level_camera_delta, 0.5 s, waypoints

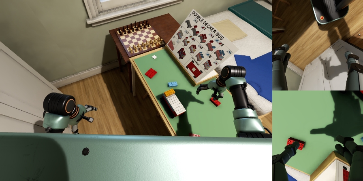R 445 704 333, 0 100 0, -88 0 48, 86, tips 0 -52 146, 12 51 146, -12 50 146. L -253 620 148, 0 100 0, -38 0 -92, 126, tips 0 75 145, 12 -74 147, -12 -74 147. Base. Camera 816, 0 89 46, 100 0 0

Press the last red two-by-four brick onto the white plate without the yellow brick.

R602542490500548500501t500500500i500500500m500500500 L500500500 B500500500
